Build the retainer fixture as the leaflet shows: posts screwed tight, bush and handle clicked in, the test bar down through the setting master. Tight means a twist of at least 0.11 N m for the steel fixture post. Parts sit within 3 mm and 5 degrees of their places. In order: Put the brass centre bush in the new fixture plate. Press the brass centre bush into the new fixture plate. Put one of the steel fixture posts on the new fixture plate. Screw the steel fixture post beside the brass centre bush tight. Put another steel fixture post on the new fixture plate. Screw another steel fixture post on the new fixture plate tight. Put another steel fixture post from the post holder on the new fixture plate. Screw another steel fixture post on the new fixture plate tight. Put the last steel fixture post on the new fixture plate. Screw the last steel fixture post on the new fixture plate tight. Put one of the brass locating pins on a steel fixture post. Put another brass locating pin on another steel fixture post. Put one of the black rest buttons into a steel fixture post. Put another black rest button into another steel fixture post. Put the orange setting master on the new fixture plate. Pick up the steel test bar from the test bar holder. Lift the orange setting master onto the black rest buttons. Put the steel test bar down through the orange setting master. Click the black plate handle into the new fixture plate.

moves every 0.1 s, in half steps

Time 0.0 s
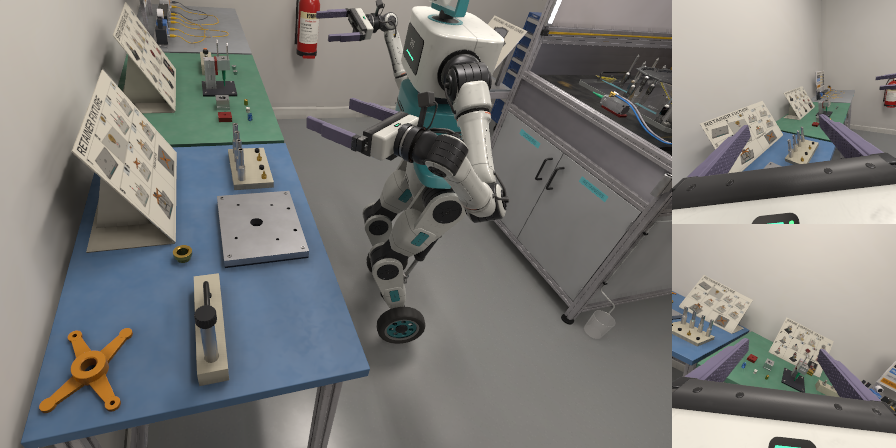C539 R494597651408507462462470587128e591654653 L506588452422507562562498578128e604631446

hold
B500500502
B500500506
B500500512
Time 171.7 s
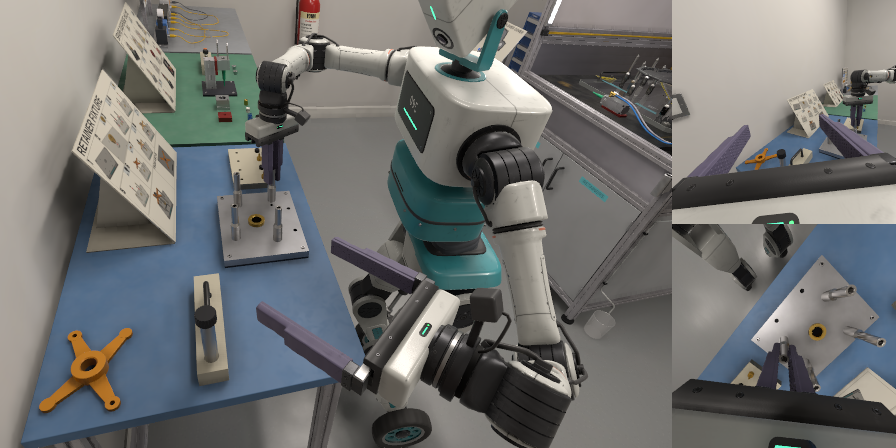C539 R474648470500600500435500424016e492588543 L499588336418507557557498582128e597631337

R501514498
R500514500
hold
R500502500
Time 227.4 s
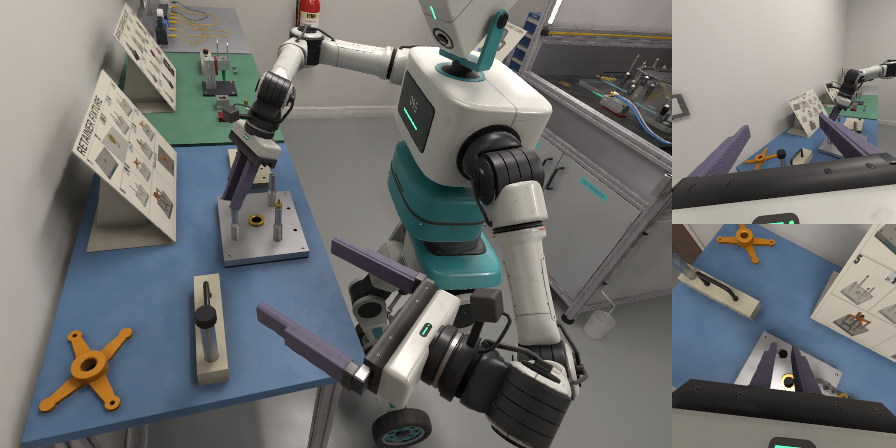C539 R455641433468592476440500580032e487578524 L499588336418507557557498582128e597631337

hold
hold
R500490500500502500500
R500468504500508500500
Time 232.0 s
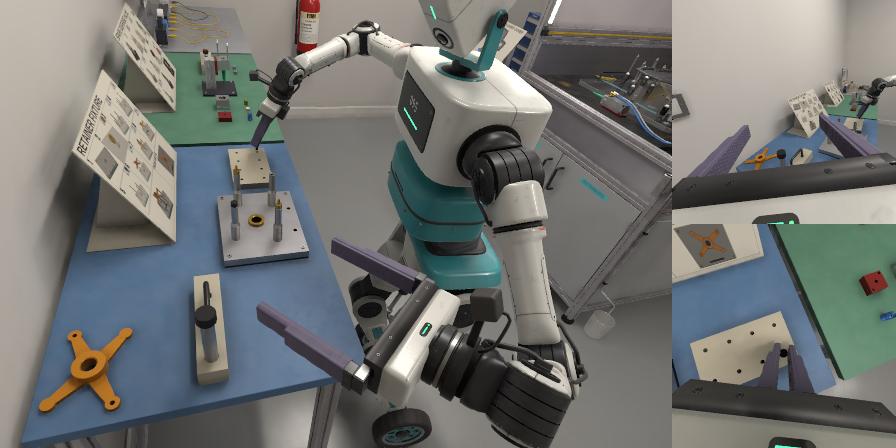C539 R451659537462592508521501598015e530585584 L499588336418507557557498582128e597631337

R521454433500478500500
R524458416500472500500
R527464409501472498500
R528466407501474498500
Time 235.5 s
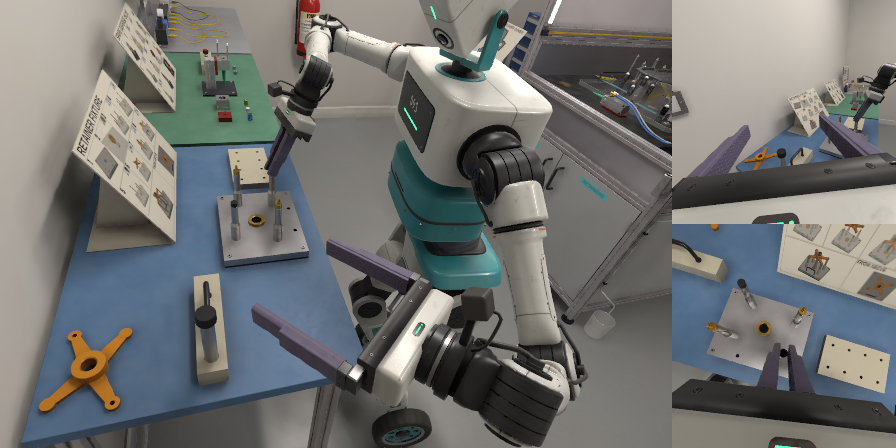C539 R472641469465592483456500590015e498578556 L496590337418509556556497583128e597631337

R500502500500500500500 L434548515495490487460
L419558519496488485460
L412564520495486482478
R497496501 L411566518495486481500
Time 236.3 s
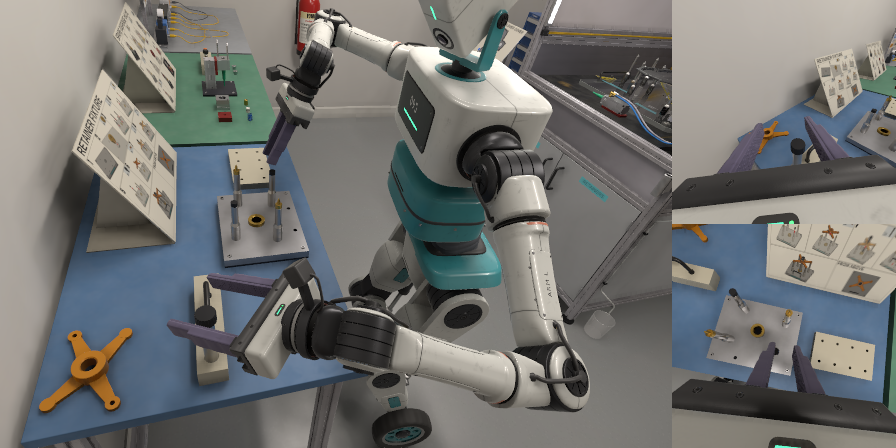C539 R470632475463592487466500594033e500575558 L459618344415538537536490593076e588619327

R477458582500526500500 L420566508491478472500e432452472
R475470585500524500500 L424564504492478473500e415488495
R476474590501524498500 L423564501492478473500e397514516
R474474593501524498500 L420568504491478470500e385524532
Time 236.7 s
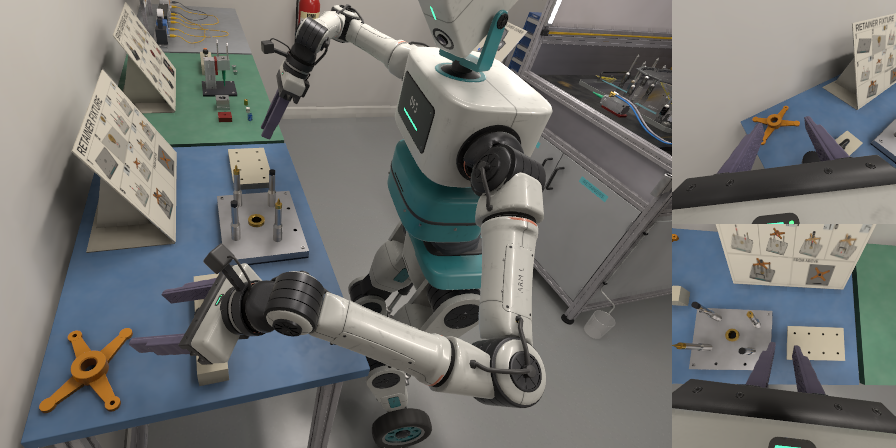C539 R465625495462592494484500599033e510573569 L442633345421558522519490598076e570616325

R472474597500524500500 L419568506491478470500
R472474597502524501500 L421566505491478470500
R476474594502524501500 L429564503491476470500
R476474590500526500500 L434564501491476470500
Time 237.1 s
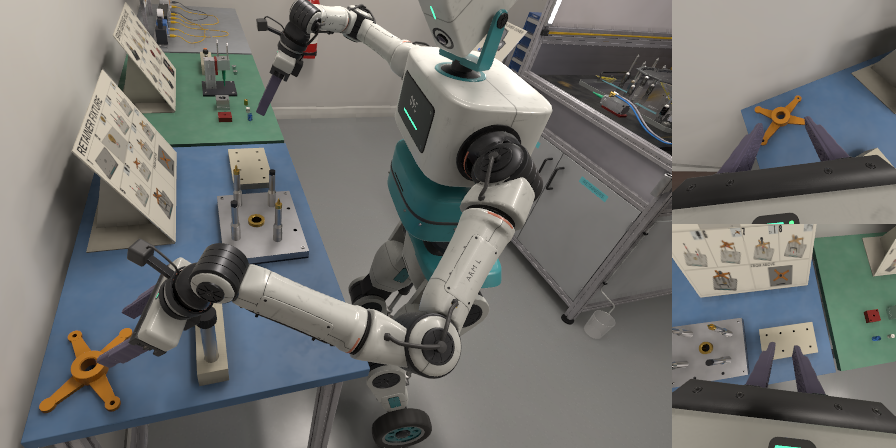C539 R459619516461592501502500600033e521574578 L426647346434575506501493600076e545618336

R481478573500520500500 L438566501491480472500
R487484549502510501500 L441568500492482474500
R493492525502504501500 L454560499494484480500
L470546498496488485500
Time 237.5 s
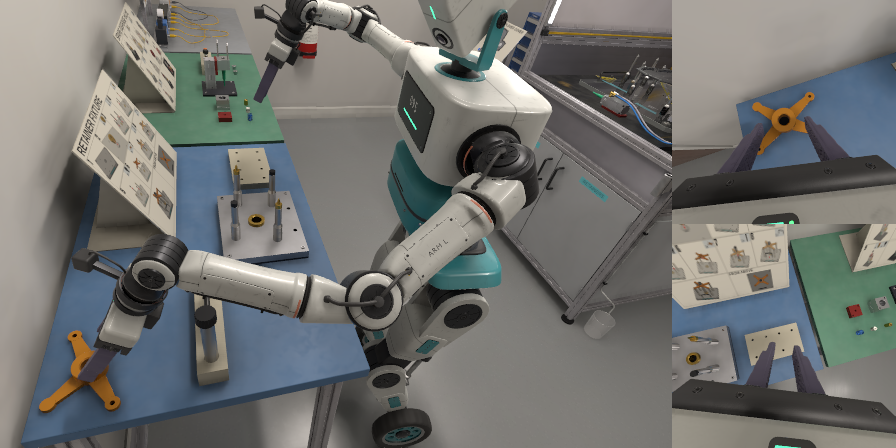C539 R457617525461592504510500600033e525574581 L415661346449586495489499599076e525614350

L484526497497494492500
R501500498
hold
hold
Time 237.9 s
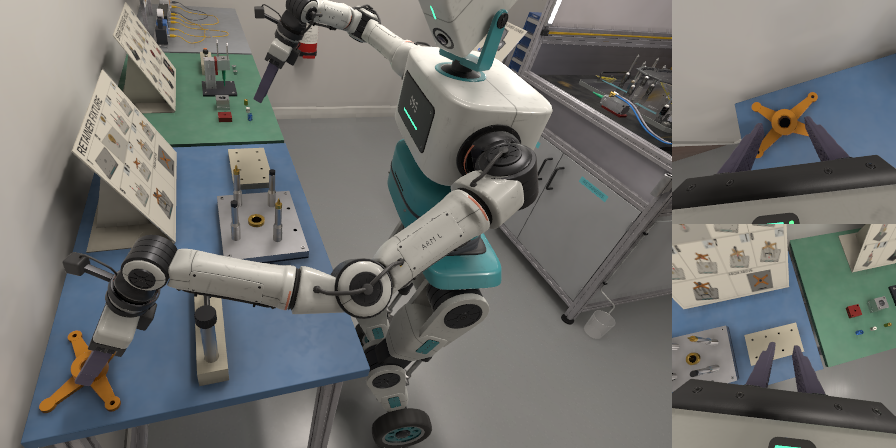C539 R457617525461592504510500600033e525574581 L414663346451587494487500599076e522612354

hold
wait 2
L492516499
L483530499500498500500
L480532500
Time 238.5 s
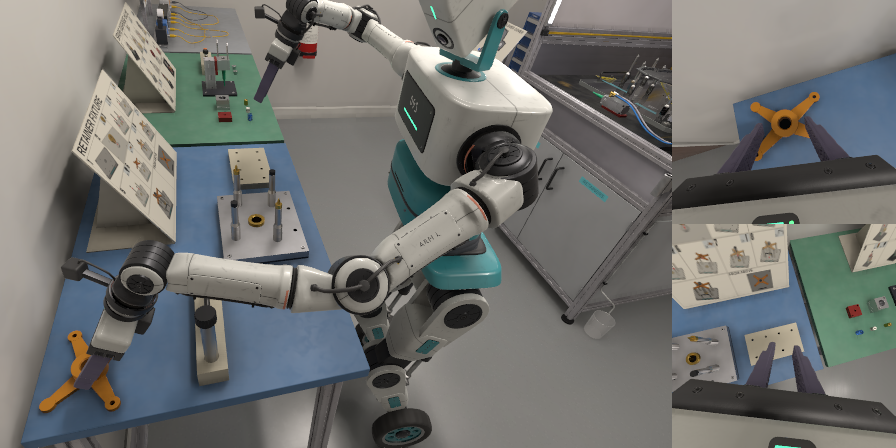C539 R457617525461592504510500600033e525574581 L412666346451587493487500599076e520611356

L483526499
L492514499
hold
L500500500
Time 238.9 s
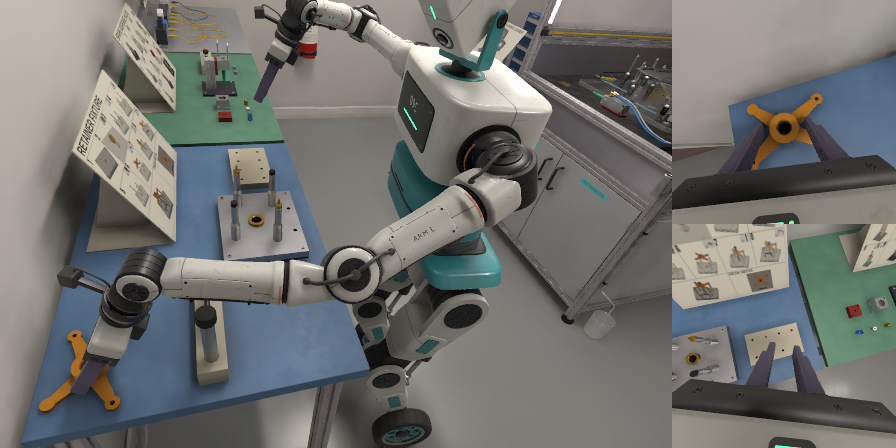C539 R457617525461592504510500600033e525574581 L410670346451587493486500599076e518610359

hold
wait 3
L498500499500500500460
L497500501500502500460
L499498502499502502460
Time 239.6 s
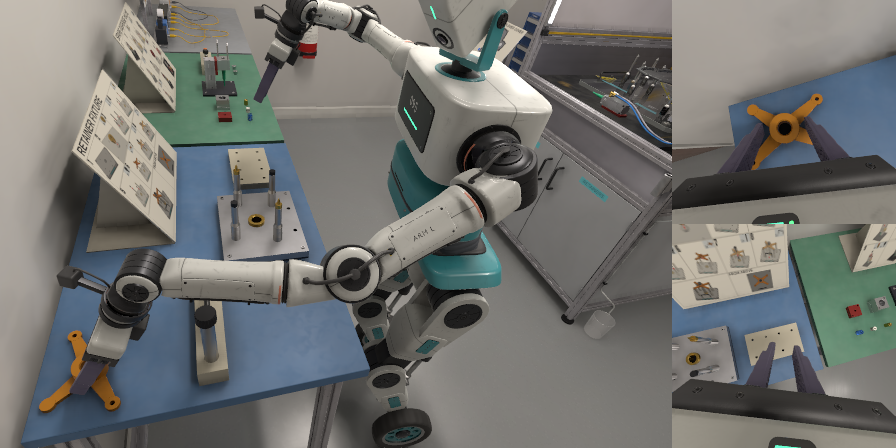C539 R457617525461592504510500600033e525574581 L409670346451587493487500599076e517610359

hold
L501502498500500500460
L500502500500500500490
R500500500 L500502500500500500490
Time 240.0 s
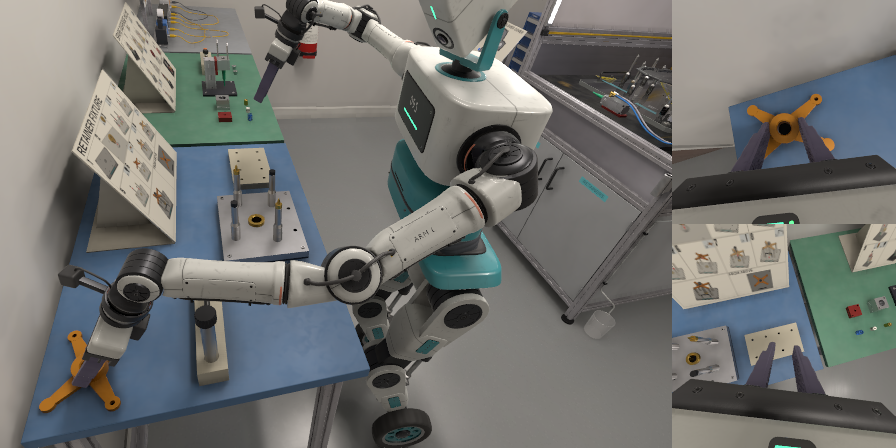C539 R457617525461592504510500600033e525574581 L409670346450586493487500599052e518611359

L500502500501500498490
hold
hold
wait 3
L500494500
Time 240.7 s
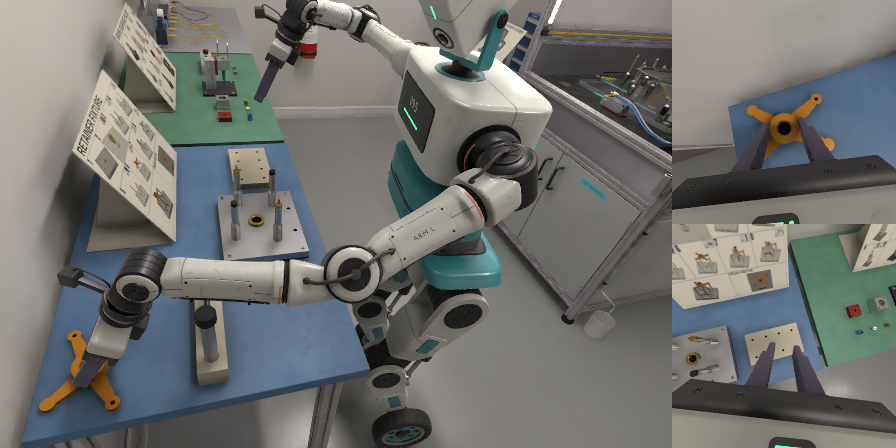C539 R457616525461592504510500600033e525574581 L409670346450587493487500599052e518610359

L501482503
L504448511
L511422525499500502500
L525418546
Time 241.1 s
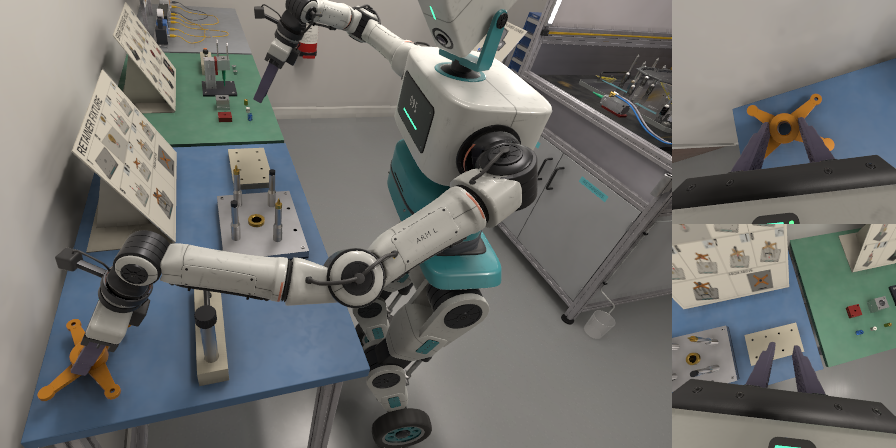C539 R457616525461592504510500600033e525574581 L411660348450586493487500599052e519609356

L537428569e519516482
Re501492498 L543444585
L547456591
L550466594
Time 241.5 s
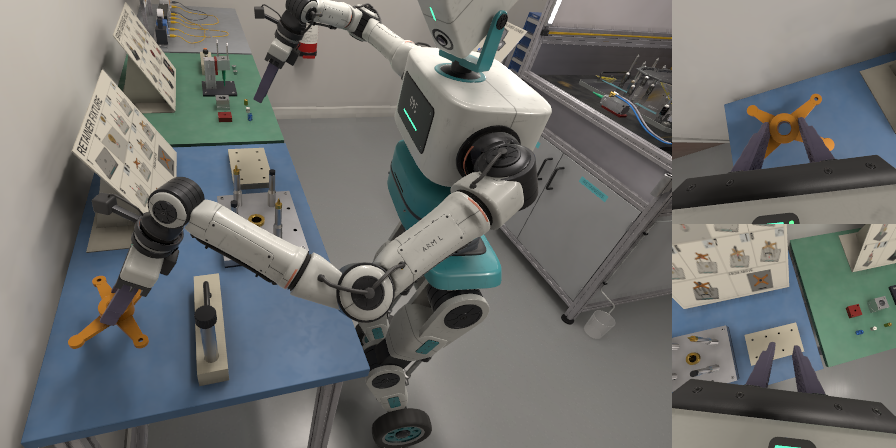C539 R457617525461592504510500600033e526573581 L420648365450586493487501599052e523613353

L550468594
L549468596
L549466596e489496515
L549466596e485476504
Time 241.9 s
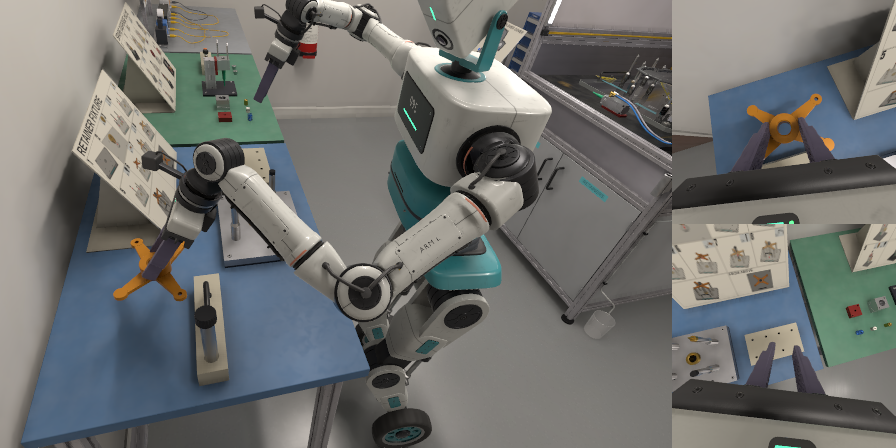C539 R457616525461592504510500600033e526573581 L431641386450586493487501599052e522615355

L549468596e481468505
L551470597e473460512
L550468599e470450513
L551466597e466438518
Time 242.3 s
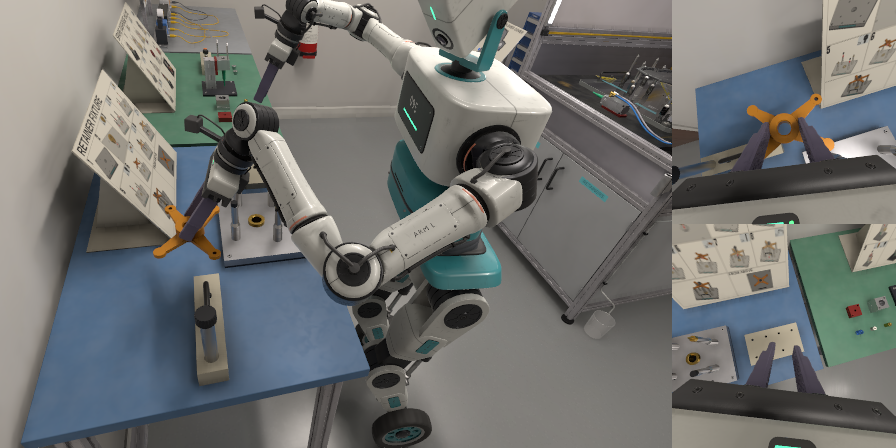C539 R457617525461592504510500600033e526573581 L441634406450586493487501599052e517606357

L550466594e465432524
L550468594e465430535
L551468597e466424542
L551470597e469420550
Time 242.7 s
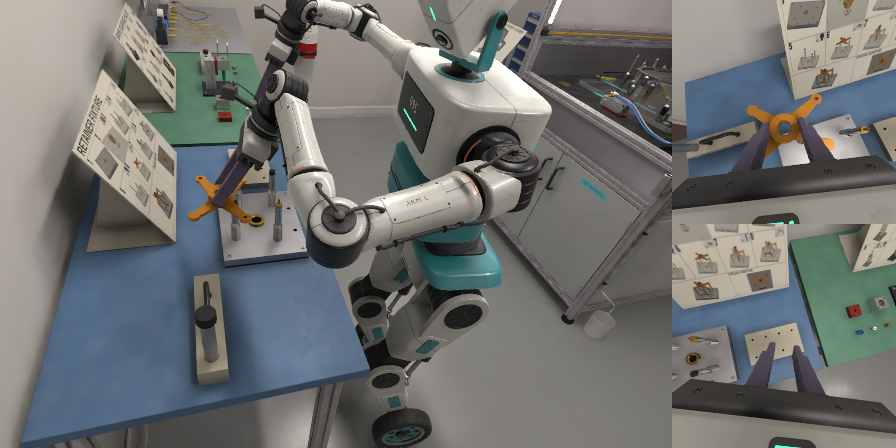C539 R457617525461592504510500600033e526574581 L452627427450586493487501599052e510591364

L550474594e473428560
L548492594e480442565
L545512586e483460567
L530528555e490494542
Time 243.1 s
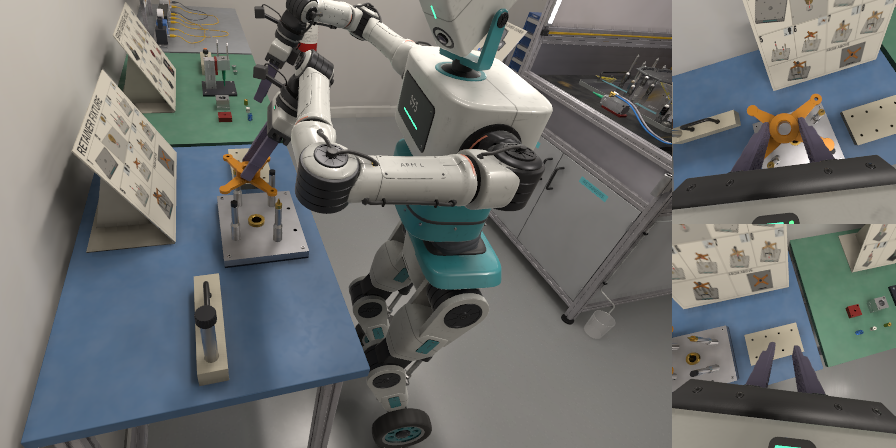C539 R457617525461592504510500600033e526573581 L463626447450586493487501599052e505578378

L515534526e496510518
L506524507e499514502
Le500508500
hold
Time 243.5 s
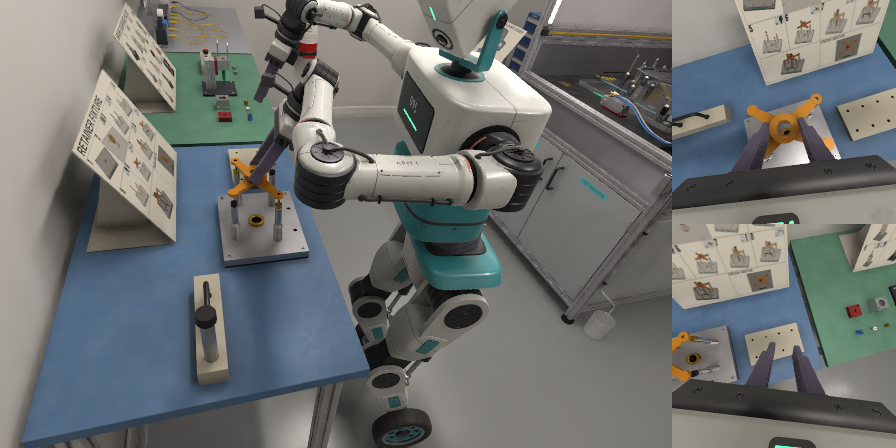C539 R457616525461592504510500600033e526573581 L465630451450586493487500599052e504580381

L500500500
hold
hold
L500498500
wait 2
L500502500
L500506500
L503510499
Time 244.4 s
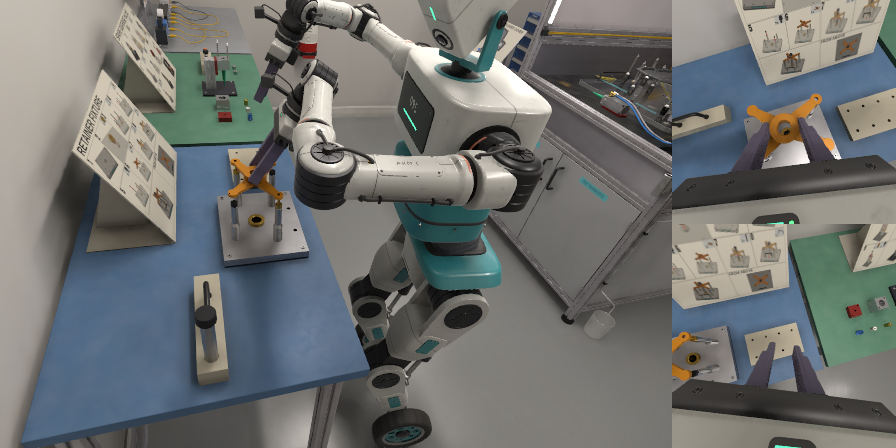C539 R457616525461592504510500600033e526573581 L465631451450586493487500599052e504581381

L503510499
L500510500
L500510500
L500510500
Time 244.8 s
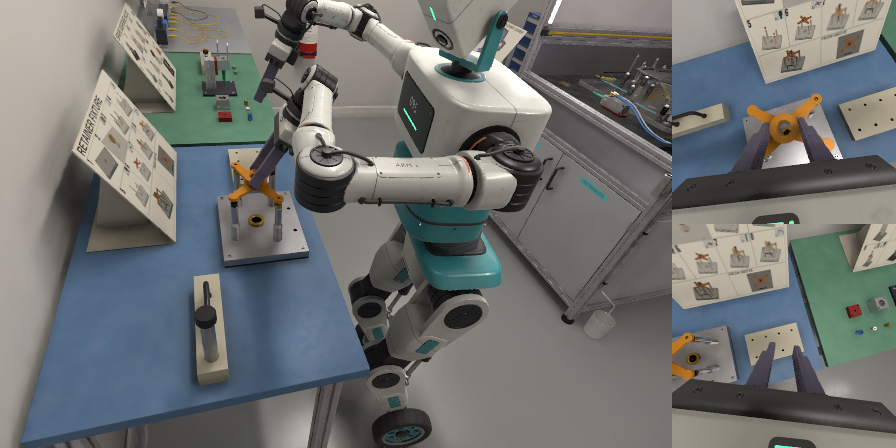C539 R457617525461592504510500600033e526573581 L465634450450586493487500599052e504582380

L500510500
L500510500
L500508500
hold
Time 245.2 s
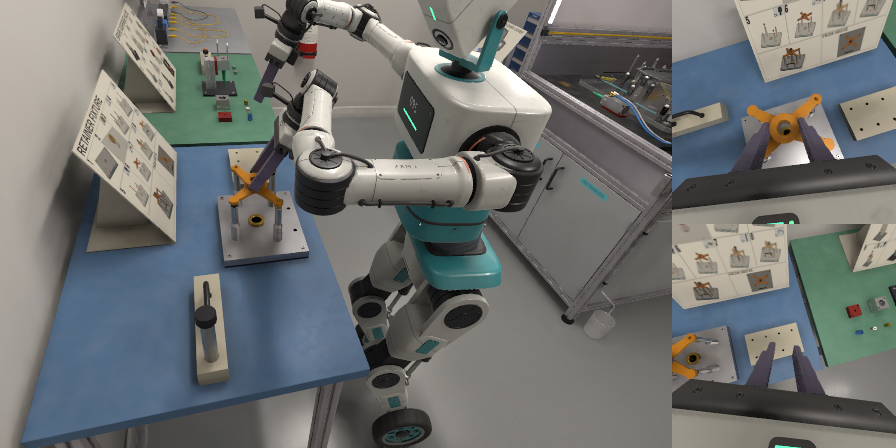C539 R457616525461592504510500600033e526573581 L465636450450586493487500599052e504583380

hold
L500502500501500498510
L500502500501500498508
hold
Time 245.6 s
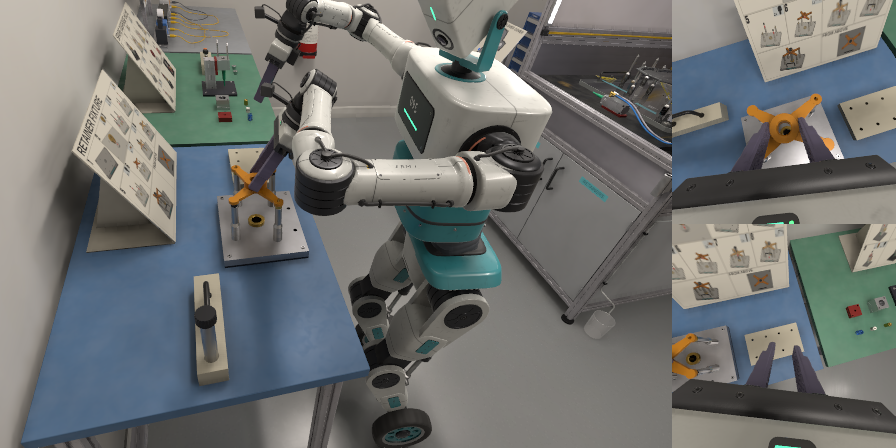C539 R457616525461592504510500600033e526573581 L465636450451587493487500599052e504583380

hold
hold
hold
L501490494
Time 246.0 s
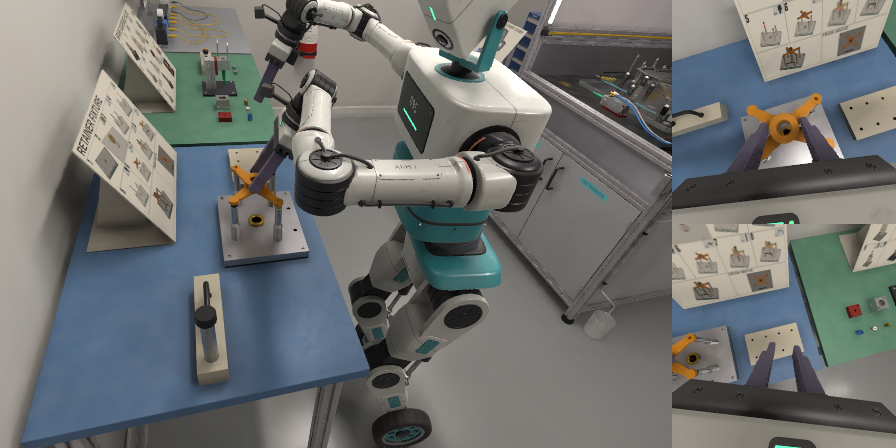C539 R457617525461592504510500600033e526574581 L465636450451587494487500599060e504583380

L501470483500498500500
L498456460500496500500
L496456426501494498500
L498470396500492496500
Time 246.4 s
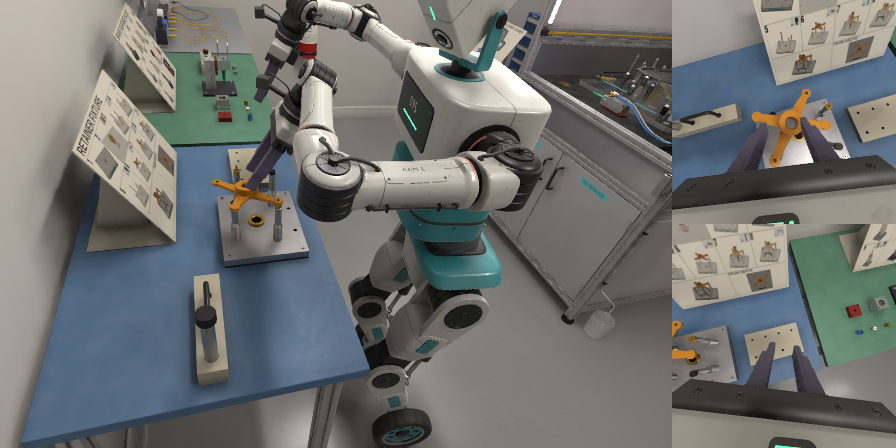C539 R457617525461592504510500600033e526573581 L465627439452587493484499599060e506580372

L498480392500492496500
L498486392499494497500
L497488394499494497500
L498492392499494497500
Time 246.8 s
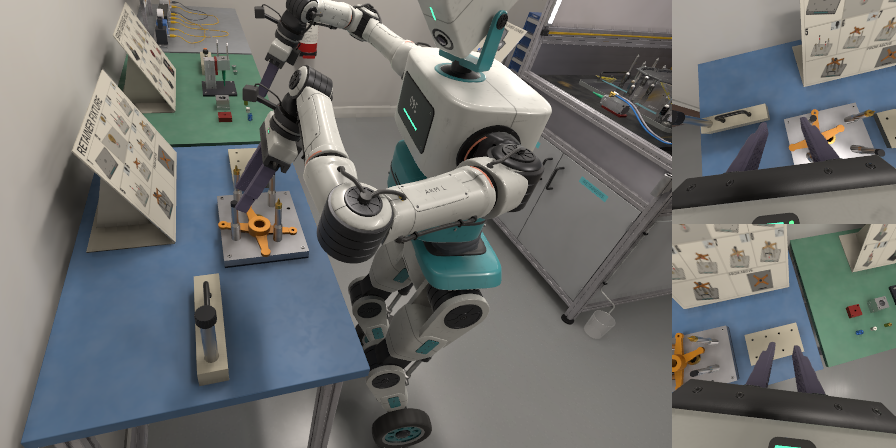C539 R457616525461592504510500600033e526574581 L464624415454588491479500598060e515580353

L498494392499494497500
L496492391501492498500
L496492391501492498500e563496436
L498492392500494496500
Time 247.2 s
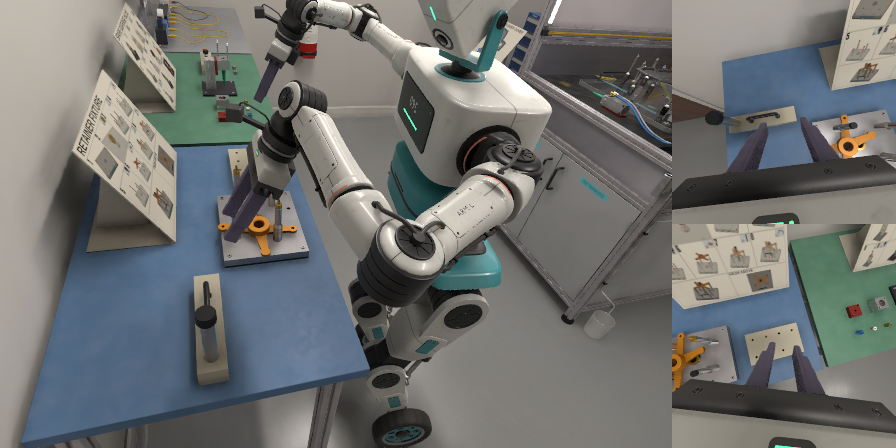C539 R457616525461592504510500600033e526573581 L463623391456589489474499597060e528580337

L498492392499494497500
L498492392499494497500
L496494391501494498500
L497504394501492498500
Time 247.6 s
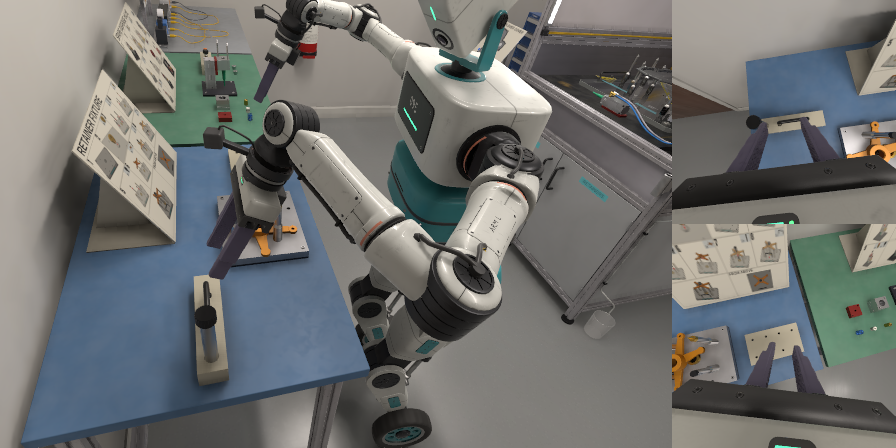C539 R457617525461592504510500600033e526573581 L463621367458590488470499595060e542580327

L499518394499492497500
L497534413499494497500
L497552446501494498500
L499558473
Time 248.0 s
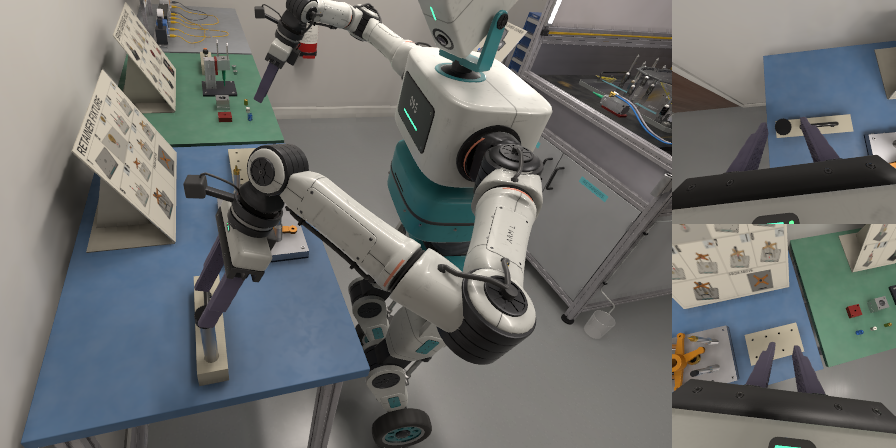C539 R457616525461592504510500600033e526573581 L462630351460591486466499594060e551583322

L500548491
L501530498
L502514501
hold
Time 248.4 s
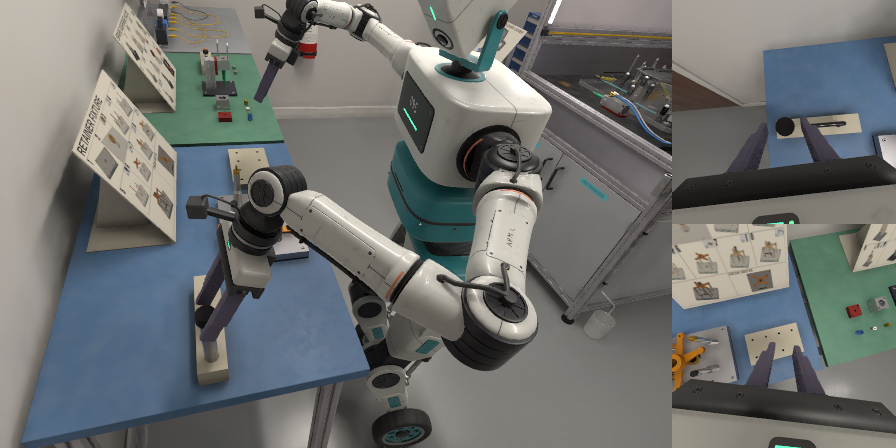C539 R457616525461592504510500600033e526573581 L462636351460591486466500594060e553586322

hold
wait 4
L497496501500498500460e492492503
L495494502500498500460
L495496502500500500460
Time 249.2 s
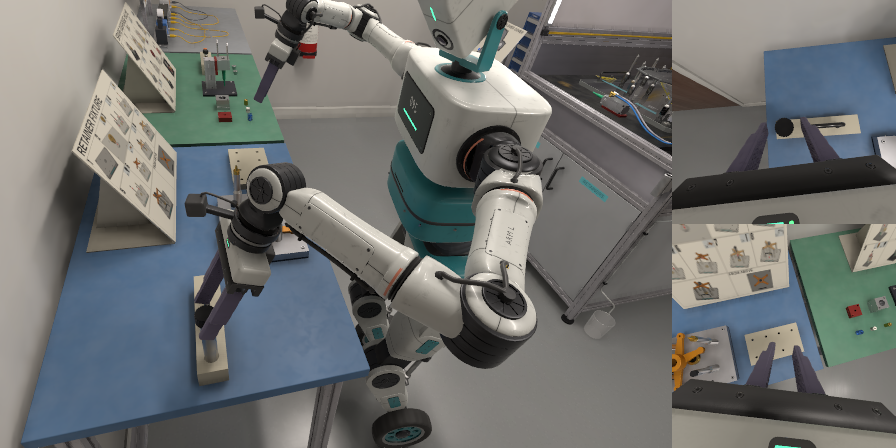C539 R457617525461592504510500600033e526574581 L462635351460591486465500594060e552585322

hold
L500500500500500500460
L500500500500500500463
hold
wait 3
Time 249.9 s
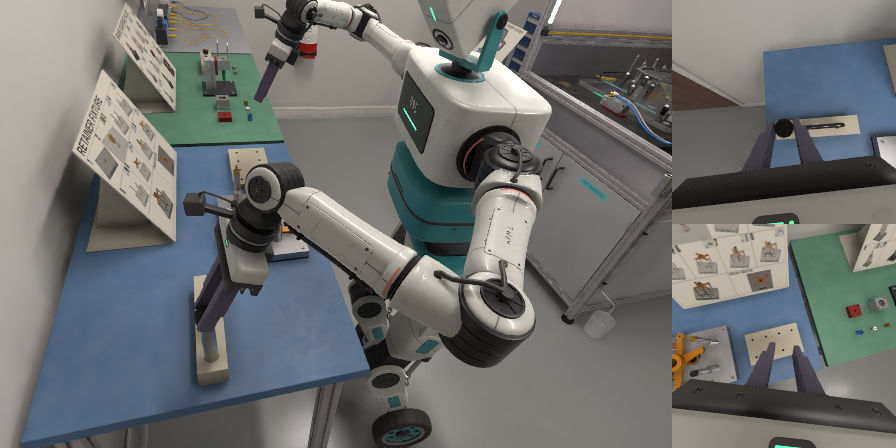C539 R457616525461592504510500600033e526574581 L462635351460591486465500594033e552585322

L500478500
L500454500
L499436502
L501430503
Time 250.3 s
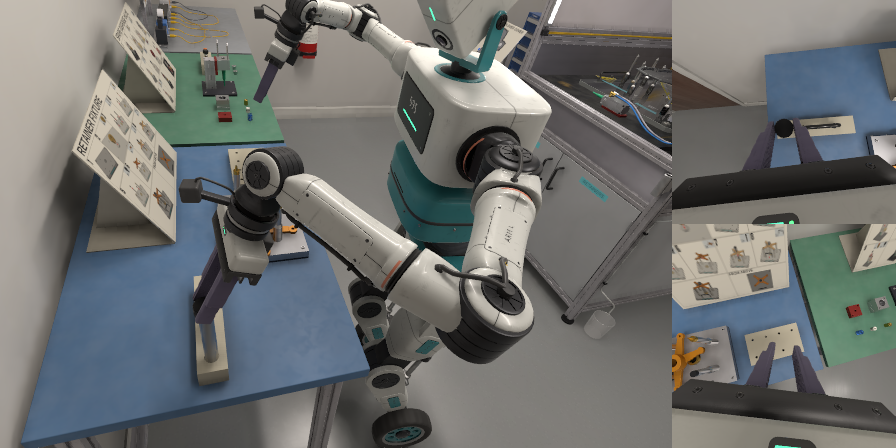C539 R457617525461592504510500600033e526574581 L462628351461591486465500594033e551583323

L500420509499508502500
L500412520499516502500
L500420550499522502500
L501434581499524502500
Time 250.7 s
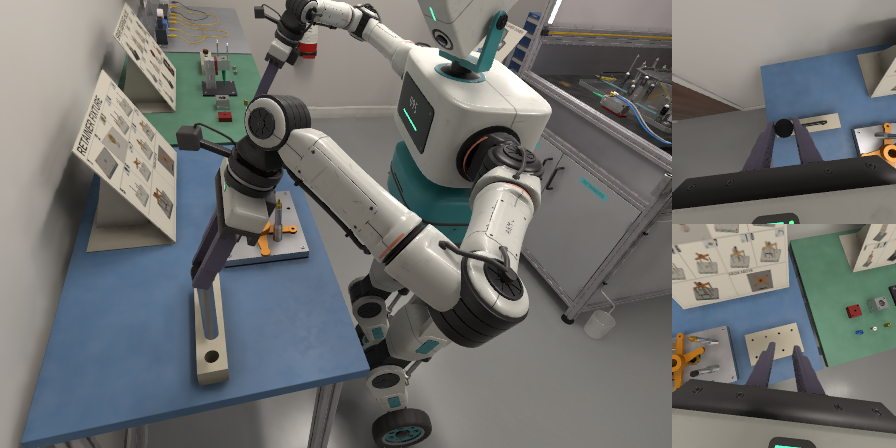C539 R457616525461592504510500600033e526574581 L462611356460591490475500597033e547578325

L503452602499524502500e459476523
L503466611499524502500e455478528
L503472611500522500500e453478532
L503472611502522501500
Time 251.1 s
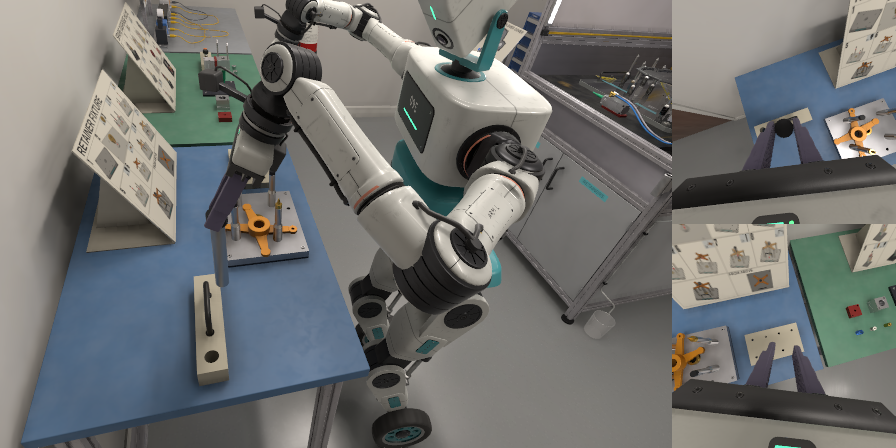C539 R457617525461592504510500600033e526573581 L462603380459591497493500600033e536572331

L503472611502522501500
L505472612500522500500
L503472611500520500500
L503472611501522503500
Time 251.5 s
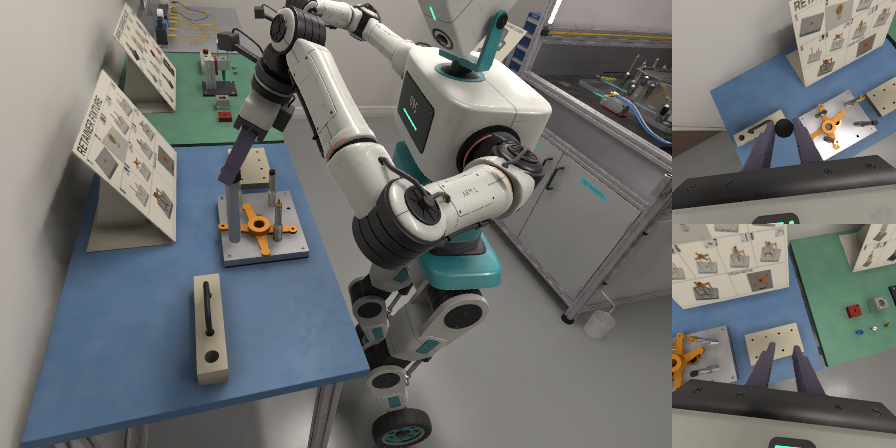C539 R457617525461592504510500600033e526573581 L463598404459591503509500600033e525568342

L504472609501522503500
L506472610502522501500
L505472612502522501500
L505472612501522503500
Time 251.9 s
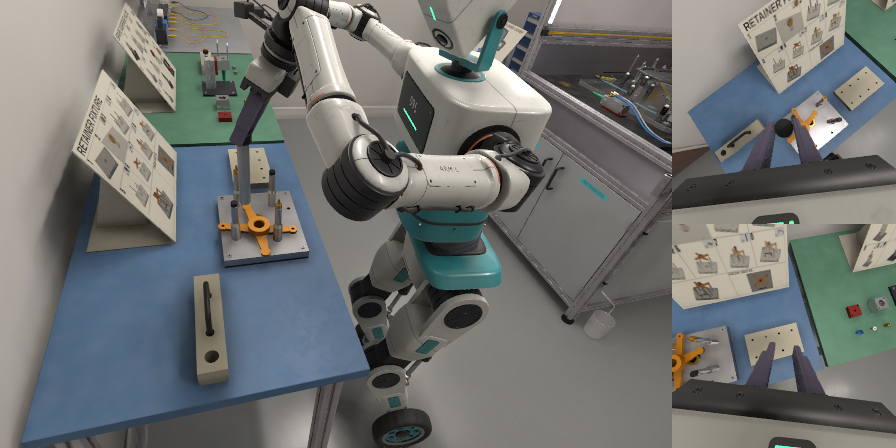C539 R457617525461592504510500600033e526573581 L464593428460591511525500597033e515563357

L504478609499524502500
L506488601499524502500
L505508572502520501500
L503522538502514501500
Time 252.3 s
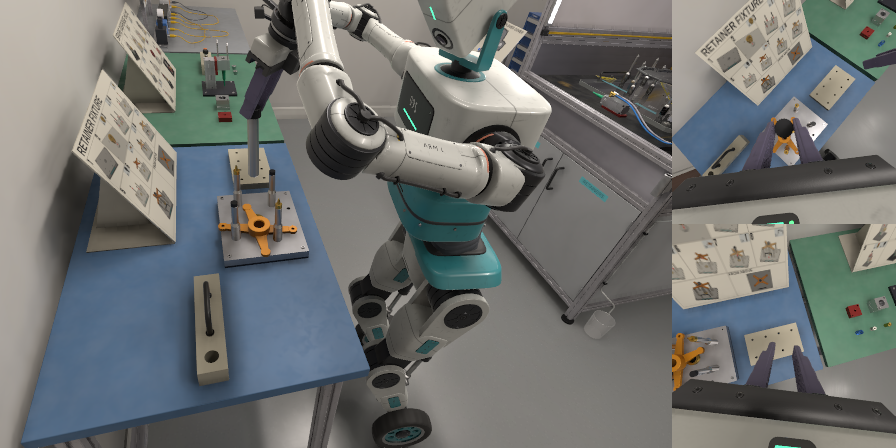C539 R457617525461592504510500600033e526573581 L465591450462591517541500591033e509560372

L501518512
hold
hold
hold
hold
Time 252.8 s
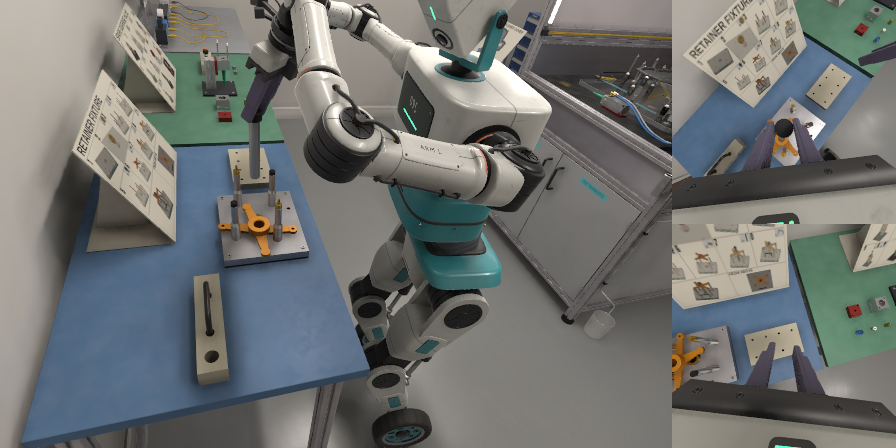C539 R457617525461592504510500600033e526573581 L465594451463591518544500590033e509562372

hold
hold
R503504477502500496538 L505496478502496501500
R508510453501498494500 L509494454502490501500
R511518426501494492500 L513494425500482500500
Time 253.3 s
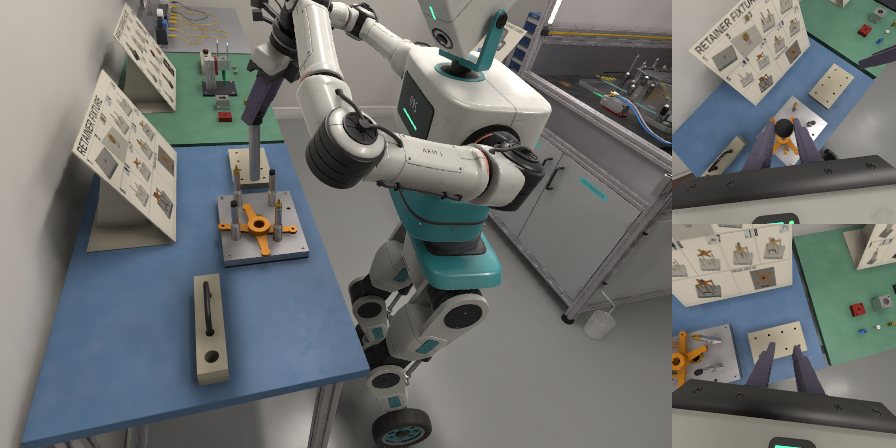C539 R457618520464593504509499600034e522573579 L466594446462591518541499591033e510562368

R514522408502494490500 L516496409500478500500
R516524400502494490500 L518496401500478500500
R514524399502494490500 L518496399500476500500
R516524400500492489500e436490426 L520494400498476499500
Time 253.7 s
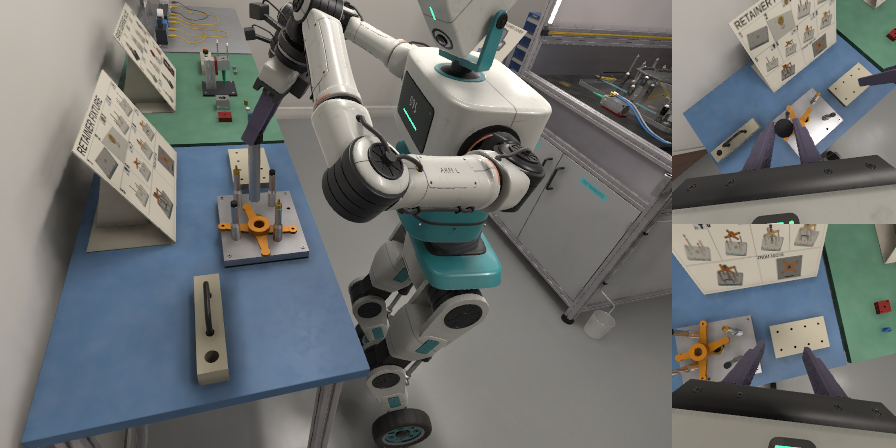C539 R460623499470595504504497600071e507571566 L469594425459591511524499597033e517564353

R516524400500492489500e443488422 L520494400498476499500e553490434
R516524400502494490500 L520494400500476500500e563486432
R516524400502494490500 L520494400500476500500e562494438
R516524400500492489500 L520494401500476500500e558502447
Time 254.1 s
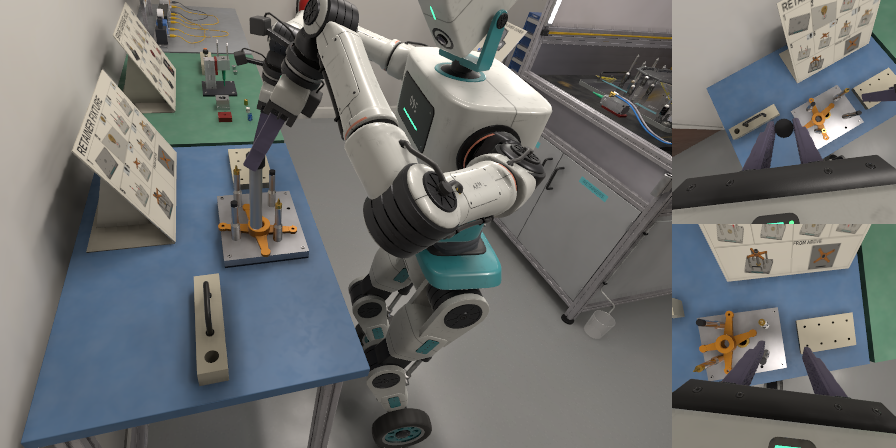C539 R464628477478597505499495600071e494569547 L473593403458591503506499600033e530563339

R515524402500492489500 L519494408500478500500
R515524402502494490500 L515496430500484500500
R515528402502494490500 L509496454498490499500
R514540408503492488500 L505496478498494499500
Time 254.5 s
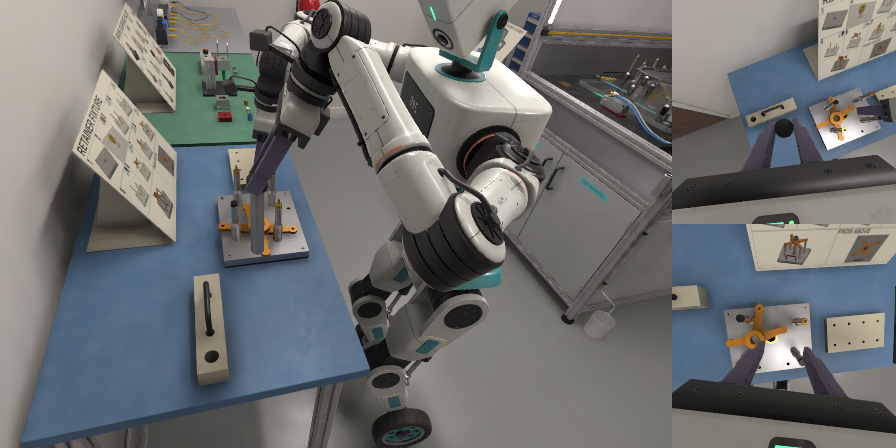C539 R467634455487599506494493600071e488571525 L477593387459591498494499600033e539565331

R513554416504490486500
R511570435503490488500
R506580457502492490500
R503568479501494492500
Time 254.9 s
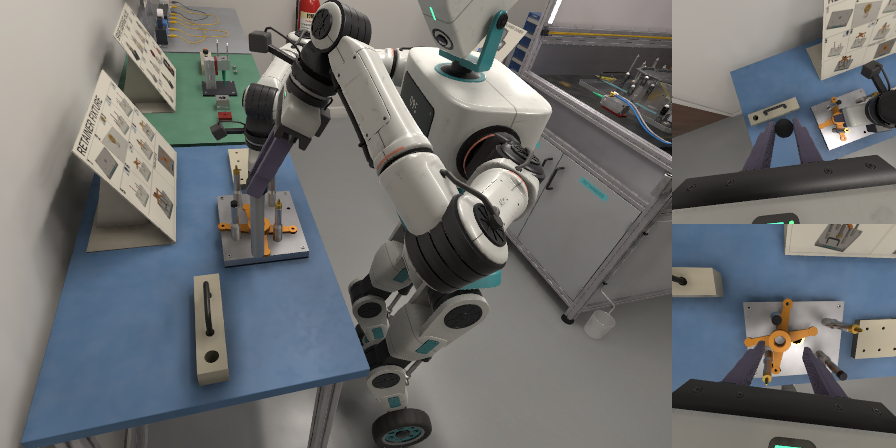C539 R470649440496599510486490599071e486579508 L477593387459591497492500600033e539565331

R502548495
R500524500498498499500
hold
R499500502
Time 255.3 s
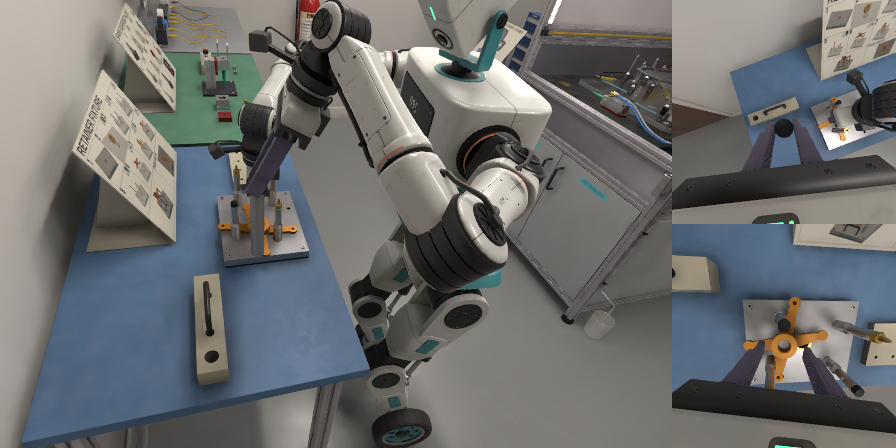C539 R470655440498600510484490598071e486582507 L477593387459591497493500600033e539565331

hold
hold
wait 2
R501516503
R500534504502500501500
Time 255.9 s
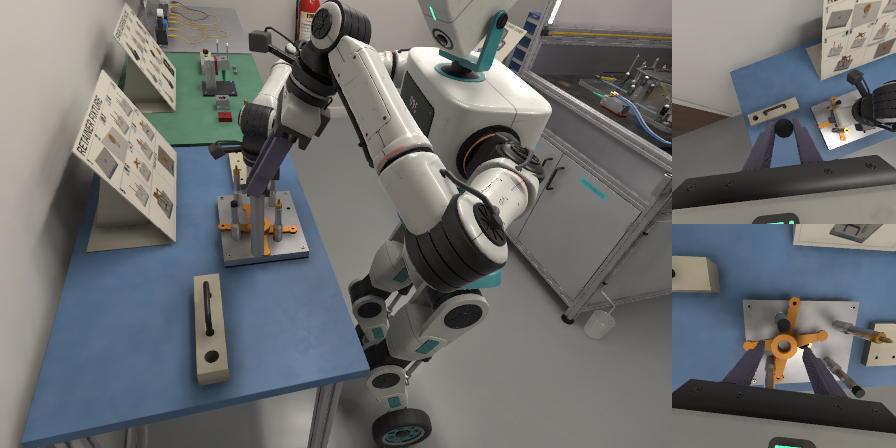C539 R470656440498600509484490598071e486583507 L477593387459591497493500600033e539565331

R500538504 L500496500
R501530503
R501516503
R499504502
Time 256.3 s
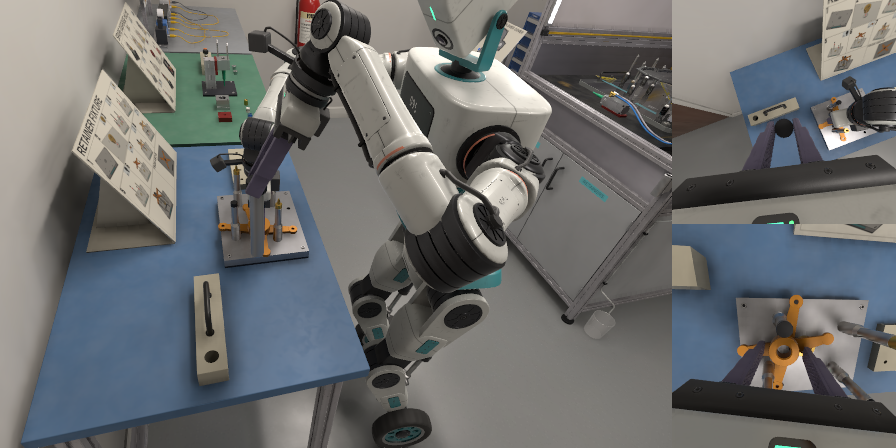C539 R470663440498599510484489598071e486586507 L477593387459591497493500600033e539565331

R500500500
hold
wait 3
R500500500497500501460
R500500500497500501460
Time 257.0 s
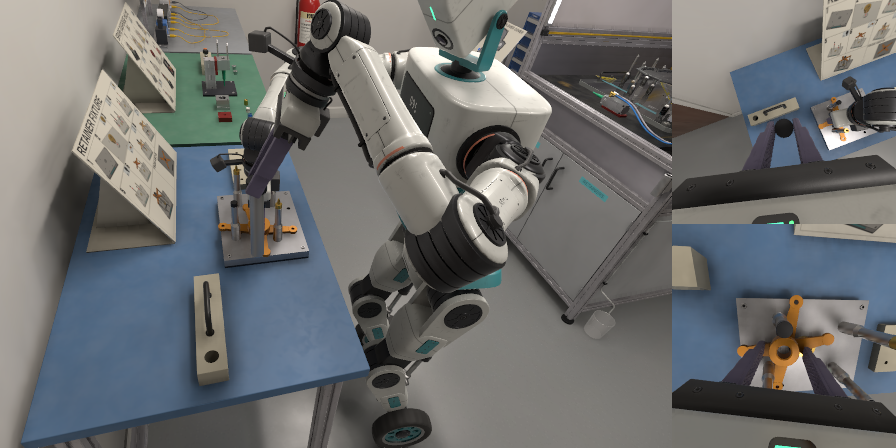C539 R470663440497600509484490598071e486586507 L477593387459591497493500600033e539565331

R500500500499500502460
hold
R500498500500500500460
R500498500500500500490
